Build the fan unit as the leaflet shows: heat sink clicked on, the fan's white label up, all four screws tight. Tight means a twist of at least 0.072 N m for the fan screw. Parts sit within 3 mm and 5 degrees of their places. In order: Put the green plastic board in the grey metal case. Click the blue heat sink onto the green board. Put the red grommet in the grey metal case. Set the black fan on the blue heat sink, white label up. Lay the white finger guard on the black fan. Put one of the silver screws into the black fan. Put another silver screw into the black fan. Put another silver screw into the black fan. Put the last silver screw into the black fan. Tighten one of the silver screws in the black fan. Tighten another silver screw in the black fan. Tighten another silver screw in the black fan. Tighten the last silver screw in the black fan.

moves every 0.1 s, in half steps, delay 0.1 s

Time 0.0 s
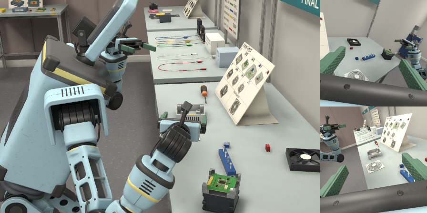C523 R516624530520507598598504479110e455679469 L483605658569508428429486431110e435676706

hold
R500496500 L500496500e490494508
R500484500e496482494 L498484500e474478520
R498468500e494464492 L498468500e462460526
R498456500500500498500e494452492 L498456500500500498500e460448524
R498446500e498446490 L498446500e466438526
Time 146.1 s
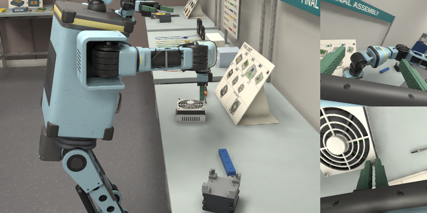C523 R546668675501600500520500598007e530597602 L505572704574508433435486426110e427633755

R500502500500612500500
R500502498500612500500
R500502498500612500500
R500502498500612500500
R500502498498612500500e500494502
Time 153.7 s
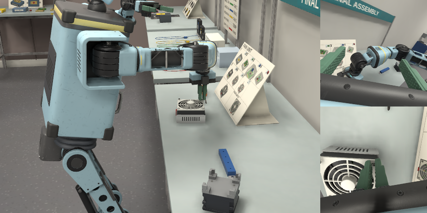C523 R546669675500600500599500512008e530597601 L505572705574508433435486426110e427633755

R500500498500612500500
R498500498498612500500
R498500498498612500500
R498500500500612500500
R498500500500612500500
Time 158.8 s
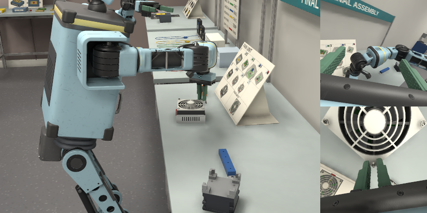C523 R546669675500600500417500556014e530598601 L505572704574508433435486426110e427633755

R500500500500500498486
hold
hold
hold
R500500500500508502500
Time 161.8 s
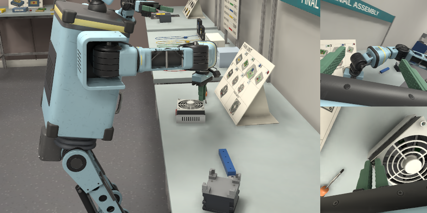C523 R546669675501600500434500425008e530597602 L505572704574508433435486426110e427633755

R500498500500604500500
R500498500500564500500
R500498500500524500500
hold
hold
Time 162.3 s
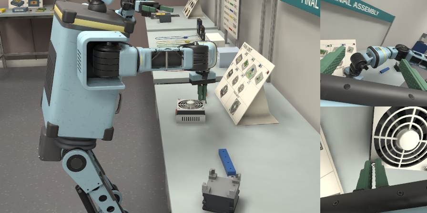C523 R546669675500600500403500476008e530598601 L505572704574508433435486426110e427633755

hold
hold
hold
R500496502
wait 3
R500498500500500500510
R500498500500500500506
hold
hold
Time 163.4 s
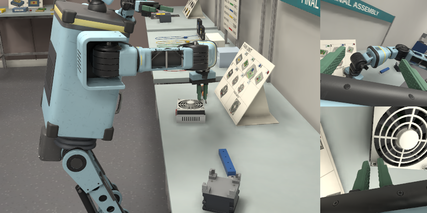C523 R546668675500600500403500476014e530597602 L505572704574508433435486426110e427633755

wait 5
R500502500
hold
hold
hold
R500500500500456500500
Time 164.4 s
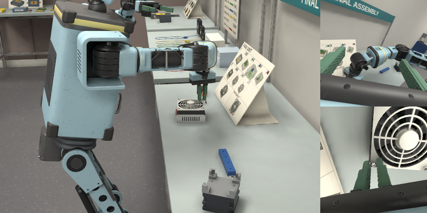C523 R546669675500600500403500476014e530598602 L505572704574508433435486426110e427633755

R500500500500412500500
R500500500500396500500
R500498500500396500500
R500498500500394500500
R500500500500394500500
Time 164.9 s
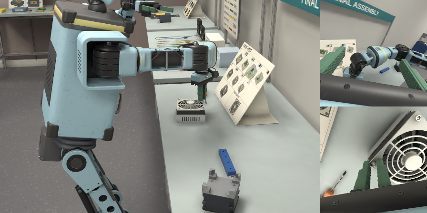C523 R546669675501600500442500419014e530598602 L505572704574508433435486426110e427633755

R500500500500396500500
R500500500500396500500
R500500500500396500500
R500500500500394500500
R500500500500396502500
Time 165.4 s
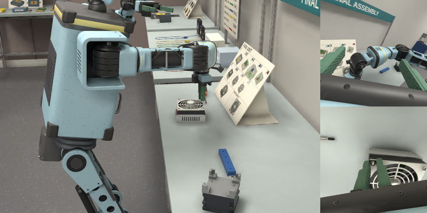C523 R545669675501600500536499407014e530598602 L505572704574508433435486426110e427633755

R502500500500396502500
R500500500500394500500
R500500500502394500500
R500500500500396500500
R500500500500396500500
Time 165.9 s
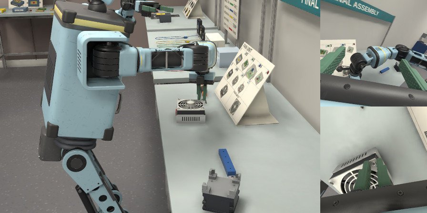C523 R546669675501600500598499478014e530598601 L505572704574508433435486426110e427633755

R500500500500394500500
R502498500500394500500
R500500500500396500500
R500500500500404502500
R500500500500438502500
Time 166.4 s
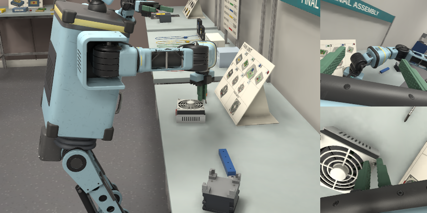C523 R546669675501600500573499569014e530598601 L505572704574508433435486426110e427633755

R500500500500478500500
hold
R500500500500500500486
hold
hold
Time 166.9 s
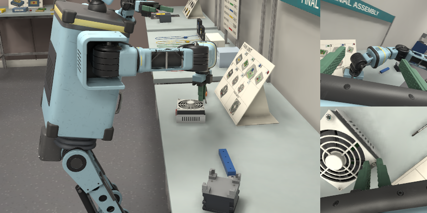C523 R546669675500600500551500586011e530598601 L505572704574508433435486426110e427633755

hold
R500500498500508500500
R500500498500544500500
R500500500500582500500e500492502
R500500500500602500500
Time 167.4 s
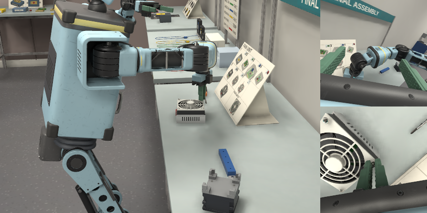C523 R546669675500600500562500578008e530598601 L505572705574508433435486426110e427633755

R500500500500606500500
R500500500500604500500
R500500500500604500500
R500500500498604500500
R500500500498606500500
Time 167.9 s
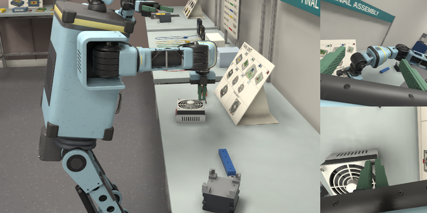C523 R546669675500600500600500493007e530597601 L505572704574508433435486426110e427633755

R500500500500606500500
R500500500500604498500
R500500500500604498500
R500500498500604500500
R500500498500606500500
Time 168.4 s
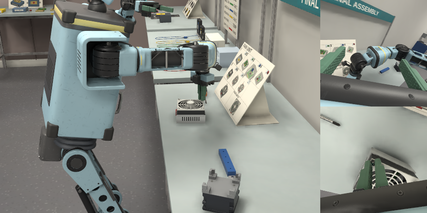C523 R546669675501600500550500413007e530597602 L505572704574508433435486426110e427633755

R500500498500606500500
R500500498500604500500
R500500498498604500500
R500500498498606500500
R500500500500606500500
